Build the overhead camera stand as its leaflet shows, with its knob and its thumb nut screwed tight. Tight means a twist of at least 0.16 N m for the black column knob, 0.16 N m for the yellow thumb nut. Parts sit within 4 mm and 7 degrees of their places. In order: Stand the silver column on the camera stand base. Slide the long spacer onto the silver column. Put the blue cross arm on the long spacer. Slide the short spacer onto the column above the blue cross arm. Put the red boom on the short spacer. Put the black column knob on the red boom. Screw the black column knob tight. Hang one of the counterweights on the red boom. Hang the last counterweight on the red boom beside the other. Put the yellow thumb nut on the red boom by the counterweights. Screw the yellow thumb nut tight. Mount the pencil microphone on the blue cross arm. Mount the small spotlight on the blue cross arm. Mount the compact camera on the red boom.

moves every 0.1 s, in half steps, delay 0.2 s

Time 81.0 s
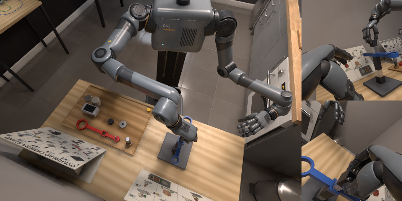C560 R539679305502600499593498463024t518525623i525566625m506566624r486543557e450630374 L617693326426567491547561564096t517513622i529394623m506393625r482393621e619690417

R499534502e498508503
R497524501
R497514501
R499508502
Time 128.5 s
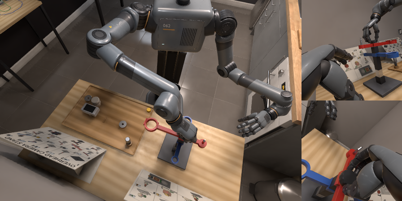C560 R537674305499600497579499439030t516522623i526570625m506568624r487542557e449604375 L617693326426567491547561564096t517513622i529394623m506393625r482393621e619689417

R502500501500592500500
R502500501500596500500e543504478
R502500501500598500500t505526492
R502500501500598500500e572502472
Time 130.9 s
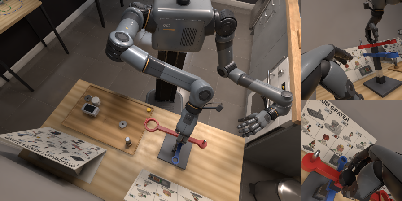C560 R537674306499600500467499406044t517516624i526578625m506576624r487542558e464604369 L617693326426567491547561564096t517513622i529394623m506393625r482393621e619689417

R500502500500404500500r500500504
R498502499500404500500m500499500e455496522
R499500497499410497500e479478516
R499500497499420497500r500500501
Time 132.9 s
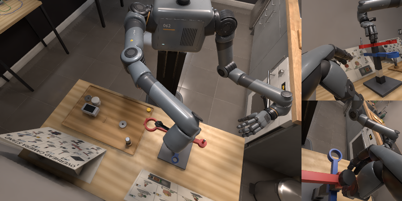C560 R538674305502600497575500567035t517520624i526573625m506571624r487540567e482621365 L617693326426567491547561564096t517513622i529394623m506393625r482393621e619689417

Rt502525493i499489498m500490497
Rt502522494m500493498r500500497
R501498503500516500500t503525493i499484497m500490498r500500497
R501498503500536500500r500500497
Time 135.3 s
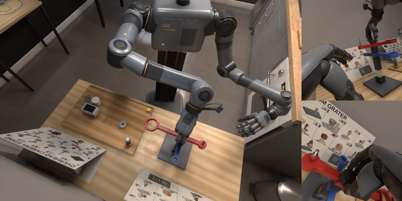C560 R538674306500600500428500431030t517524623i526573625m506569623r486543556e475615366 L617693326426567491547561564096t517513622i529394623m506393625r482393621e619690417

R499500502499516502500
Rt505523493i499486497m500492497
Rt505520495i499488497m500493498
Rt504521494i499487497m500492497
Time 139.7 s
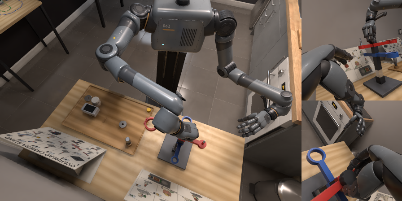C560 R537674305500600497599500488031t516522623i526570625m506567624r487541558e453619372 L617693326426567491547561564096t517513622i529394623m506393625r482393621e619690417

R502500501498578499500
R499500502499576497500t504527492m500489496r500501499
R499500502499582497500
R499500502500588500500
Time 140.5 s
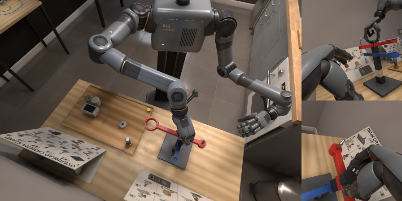C560 R537674306499600499518499402031t516522623i526570625m506567624r486542557e452615373 L617693326426567491547561564096t517513622i529394623m506393625r482393621e619690417

R502500501499560502500t505526492r500501500e550498481
R502500501500550500500
R500500500502546501500
R502500501502544501500
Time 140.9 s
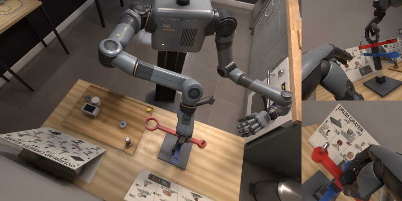C560 R537674306500600499472499404031t515522623i526570625m506568624r486543557e462615369 L617693326426567491547561564096t517513622i529394623m506393625r482393621e619689417

R502500501500542500500
R501498503500542500500t508527493
R501498503502544501500
R502498501502544501500e543500493
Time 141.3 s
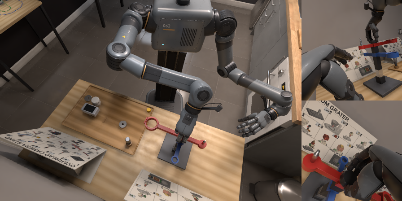C560 R537674306500600499444499417031t513522623i526570625m506568624r486543557e469617367 L617694326426567491547561564096t517513622i529394623m506393625r482393621e619689417

R502498501502544501500t510525493i499486496m500489496
R502498504500544500500t510523494i499487497
R502498504500532500500t510521495i499488497m500490497e534496497 Le501500498
Rm500493498
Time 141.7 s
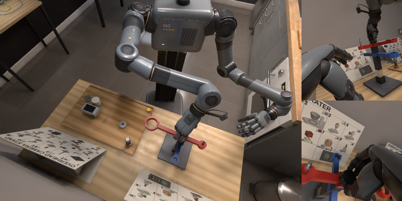C560 R537674306500600500421500439029t514523623i526571625m506566624r486543557e478618366 L617694326426567491547561564096t517513622i529394623m506393625r482393621e619689417

R502498501502506501500t511520495
Rt511519495
Rt511517496i499488497m500494498
Rt505508499i499494499m500497499
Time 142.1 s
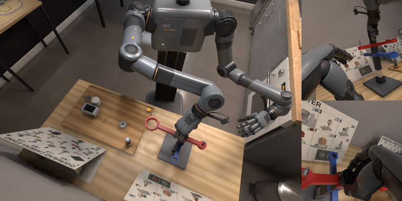C560 R537674306499600501417500444029t514523623i526571625m506566624r486543557e480617365 L617693326426567491547561564096t517513622i529394623m506393625r482393621e619689417

Rt499500500i500499500m500501500
Rt500499500i500501500
Rt501499500i500502500m500502500
Rt501498500i500502500m500502500
Rt501497500i500503500m500503500
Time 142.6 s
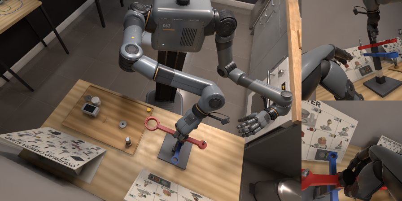C560 R538674306499600501417500444033t513521623i526573625m506568624r486543557e480617365 L617693326426567491547561564096t517513622i529394623m506393625r482393621e619689417

Rt502493500i501507500m500510500r500498504
Rt502495500m500511500r500499505
Rt502497500i500503499m500507500r500499505
Rt502500500i500498499m500501500r500499505
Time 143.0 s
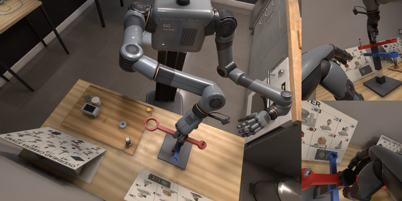C560 R538674306499600501417500445046t515516623i527580625m506577624r487542560e480617365 L617693326426567491547561564096t517513622i529394623m506393625r482393621e619689417

R500494500t501495500i500503500m500504500r500499505
R500486500t501492500i501506500m500506500r500499504e502482501
R496476495500498500500e496468502
R488464489500496500500i500503500e491462504
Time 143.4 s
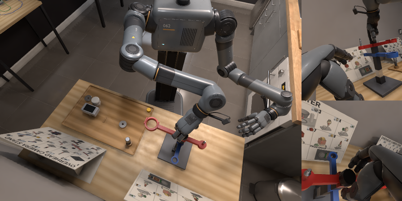C560 R538673306499600501417500445055t516512623i527582625m506583624r487541566e480615365 L617694326426567491547561564096t517513622i529394623m506393625r482393621e619690417

R470460476500492500500t500499500
R451466465500486500500t500501500i500499500m500499500
R431478456500480500500t500496500i500504500m500505500
R415490451498476499500t500495500i500505500m500506500
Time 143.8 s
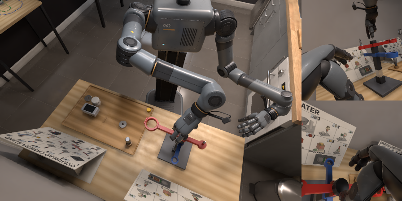C560 R532665301499600501421500439061t517508623i527585624m506585624r487540567e476609366 L617693326426567491547561564096t517513622i529394623m506393625r482393621e619689417

R402504457498476499500
R396516472500476500500e412496528
R395524490500474500500
R397526503500474500500
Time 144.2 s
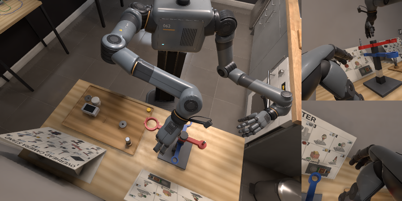C560 R512666292499600500433500426070t517504623i528590625m506591624r487540567e459608370 L617693326426567491547561564096t517513622i529394623m506393625r482393621e619689417

R401534515500476500500
R405540524500476500500
R409548533501476498500e420506562
R414552541501476498500e426504568
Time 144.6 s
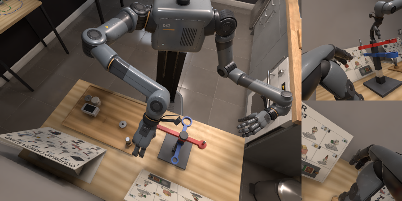C560 R487674295499600500451500413070t517503623i528590624m506591624r487540567e439611381 L617693326426567491547561564096t517513622i529394623m506393625r482393621e619689417

R419556548500474500500e434506570
R426560552500474500500
R433564556498476499500
R440568560501476498500
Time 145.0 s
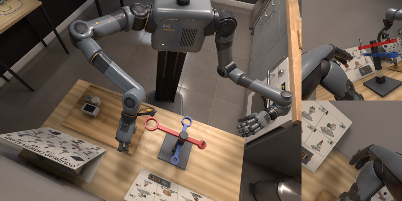C560 R472685304499600500466500406071t517503623i528590624m506591624r487540567e424612396 L617693326426567491547561564096t517513622i529394623m506393625r482393621e619690417

R449568565501476498500
R457570570500476500500
R465572572500474500500
R473576575501474498500
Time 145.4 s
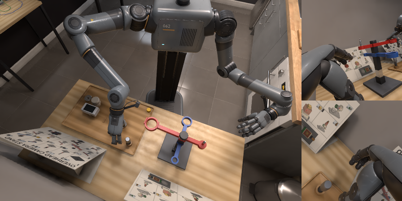C560 R460700318499600500484500401071t517503623i528590624m506591624r487540567e416615410 L617693326426567491547561564096t517513622i529394623m506393625r482393621e619690417

R482578575501476498500
R493578577500476500500e490518533
R499570569500478500500
R502560557501482498500
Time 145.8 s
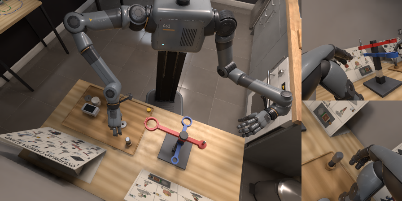C560 R456717335499600500504500400071t517503623i528590624m506591624r487540567e412618420 L617693326426567491547561564096t517513622i529394623m506393625r482393621e619690417

R501548538501488498500
R502536520500492500500
R501524510
R502512504
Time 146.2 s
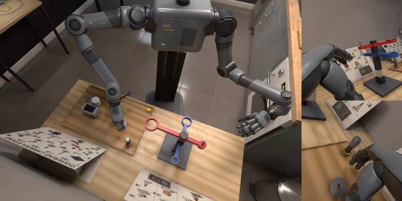C560 R457728344499600500514500401071t517503623i528590624m506591624r487540567e411623423 L617693326426567491547561564096t517513622i529394623m506393625r482393621e619690417

hold
R500500500
hold
hold
hold
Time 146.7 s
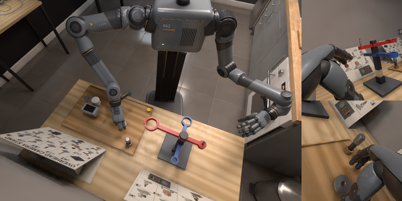C560 R457730344500600500514500401071t517503623i528590624m506591624r487540567e411624423 L617693326426567491547561564096t517513622i529394623m506393625r482393621e619690417

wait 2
Re498516515
Re496528528
Re497526526
Re498530527
Re499530525
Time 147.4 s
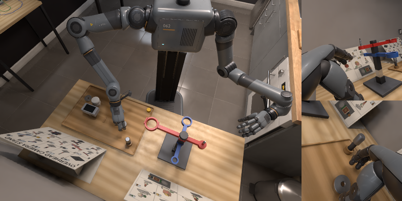C560 R457730344500600500514500401071t517503623i528590624m506591624r487540567e411628427 L617693326426567491547561564096t517513622i529394623m506393625r482393621e619689417

Re500532528
Re501534531
Re504538530
Re505540531
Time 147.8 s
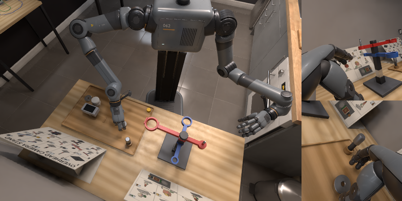C560 R457729344500600500514500401071t517503623i528590624m506591624r487540567e411635433 L617693326426567491547561564096t517513622i529394623m506393625r482393621e619689417

Re509544533
Re511548537
Re515550534
hold
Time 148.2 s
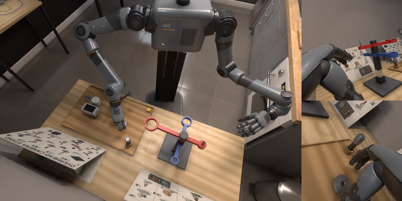C560 R457729344500600500514500401071t517503623i528590624m506591624r487540567e413645440 L617693326426567491547561564096t517513622i529394623m506393625r482393621e619689417

R500500500
hold
hold
R500508500
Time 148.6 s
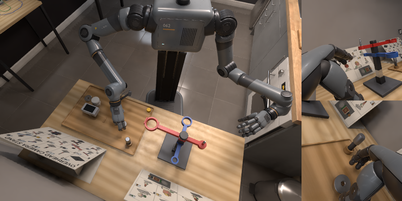C560 R457730344500600500514500401071t517503623i528590624m506591624r487540567e414648442 L617693326426567491547561564096t517513622i529394623m506393625r482393621e619689417

R500516500
R499528502
R497538501
R499540502
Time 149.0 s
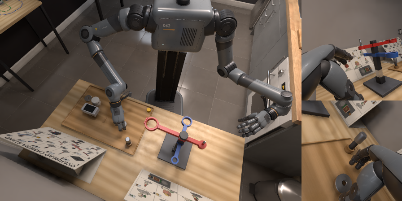C560 R457734344500600500514500401071t517503623i528590624m506591624r487540567e415651443 L617693326426567491547561564096t517513622i529394623m506393625r482393621e619689417

R499532502
R499520502
R499510502
hold
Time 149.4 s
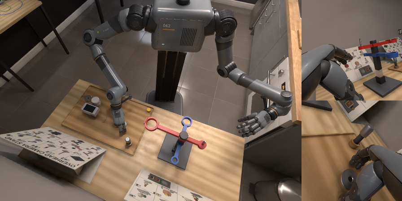C560 R456740345500600500514500401071t517503623i528590624m506591624r487540567e417656443 L617693326426567491547561564096t517513622i529394623m506393625r482393621e619689417

R500502500
Rt500505500i500496500m500497500
R500500500t500507500i499494500m500495500
Rt500507500
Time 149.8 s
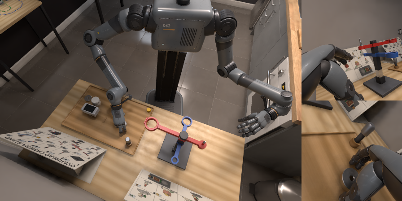C560 R456741345500600500514500401069t517504623i527589624m506590624r487540567e417656443 L617693326426567491547561564096t517513622i529394623m506393625r482393621e619689417

Rt500506500i499494500m500495500
Rt500505500i499495500m500495500
Rt500504500i499495500m500495500
Rt500504500i500495500m500495500
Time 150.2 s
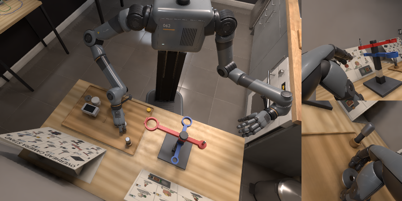C560 R456741345500600500514500401052t517513623i527581625m506583624r487540567e417656443 L617693326426567491547561564096t517513622i529394623m506393625r482393621e619689417

Rt500504500i500495500m500495500
Rt500499500i500495500m500495500
R500498500i500495500m500496500
R500496500i500501500m500496500
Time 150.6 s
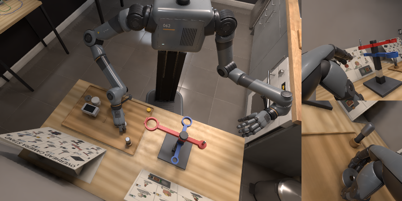C560 R456740345500600500514500401046t517514623i526576625m506577624r487540567e417656443 L617693326426567491547561564096t517513622i529394623m506393625r482393621e619689417

R499492497m500496500
R499486497i500502500m500499500
R502474501t501512499i499493499m500497499r500500499
R501464503t502523497i499488498m500492498r500500497
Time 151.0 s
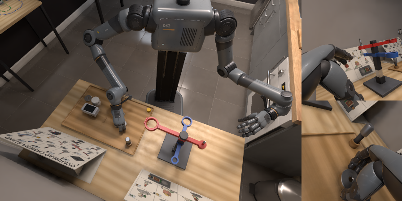C560 R456739344500600500514500401047t517512623i526577625m506574624r487540567e417655443 L617693326426567491547561564096t517513622i529394623m506393625r482393621e619689417

R499468502t502530493i499484497m500487496
R499478502t502524493i499486497m500487496r500500497
R498488499t499492503i500503502m500501502r500500503
R500496500t498488506i500503503m500502504
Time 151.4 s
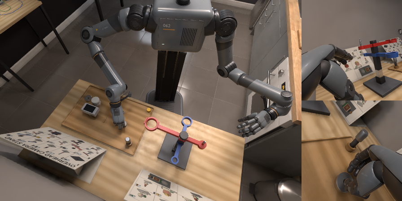C560 R456732345499600500514500401003t519542618i525561622m506562621r487540563e415650443 L617693326426567491547561564096t517513622i529394623m506393625r482393621e619689417

Rt498490505i500502502m500501503r500500503
Rt499501501i500496500m500497501
Rt500505500i500495500m500496500
Rt500505500i500496500m500496500
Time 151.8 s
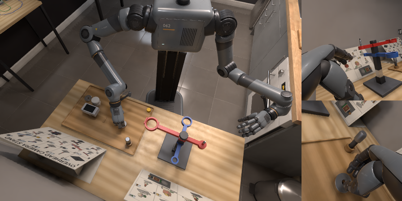C560 R456732345500600500514500401015t517531623i525563624m506563624r487540567e414650443 L617693326426567491547561564096t517513622i529394623m506393625r482393621e619689417

Rt500504500i500496500m500495500
Rt500504500i500495500m500495500
Rt500504500i500495500m500495500
Rt500504500i500495500m500495500
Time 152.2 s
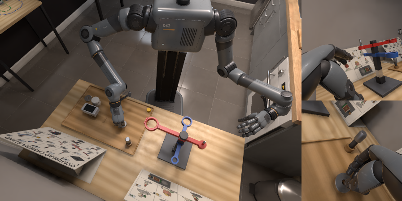C560 R456732345500600500514500401004t517536623i524557625m506557625r487540567e414650443 L617693326426567491547561564096t517513622i529394623m506393625r482393621e619689417

Rt500504500i500496500m500495500
R500496500t500502499i500498499m500499499
R500490500t501507497i500496498m500498498r500500499
R498488499t500496500i501506501m500508501
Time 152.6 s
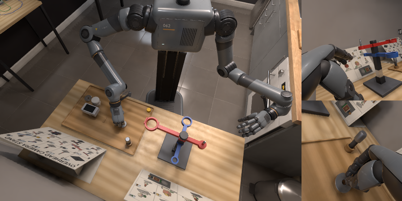C560 R456731345500600500514500401000t517540623i524553624m506552624r487540567e414650443 L617693326426567491547561564096t517513622i529394623m506393625r482393621e619689417

R497490501t500477502i502520502m500525502
R500492500t500466502i503530501m500536501r500500501
R502496501t500468500i503530499r500500501
Rm500515499
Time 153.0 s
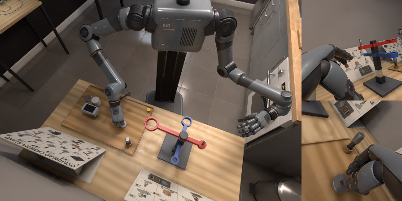C560 R456729345500600500514500401035t517522625i526571626m506575626r487540566e414648443 L617693326426567491547561564096t517513622i529394623m506393625r482393621e619689417

hold
Rm500502500
hold
hold
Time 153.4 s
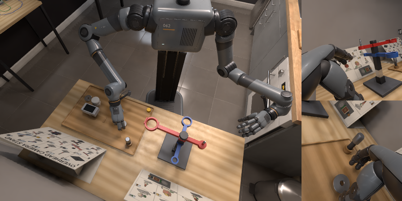C560 R456729345500600500514500401071t517503624i528590625m506590625r487540567e414648443 L617693326426567491547561564096t517513622i529394623m506393625r482393621e619689417

R502506501
R502516501
R502532501
R502542501
R502538501
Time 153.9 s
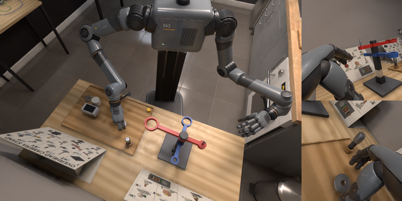C560 R456733345499600500514500401071t517503624i528590625m506590625r487540567e415651443 L617693326426567491547561564096t517513622i529394623m506393625r482393621e619689417

R500532500
R500522500
R500510500
hold
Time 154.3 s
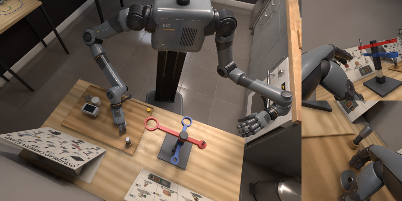C560 R457740345500600500514500401071t517503624i528590625m506590625r487540567e417656443 L617693326426567491547561564096t517513622i529394623m506393625r482393621e619689417

hold
Rt500503500i500497500m500497500
Rt500505500i499495500m500495500
Rt500505500i499495500
Rt500505500i499495500m500495500
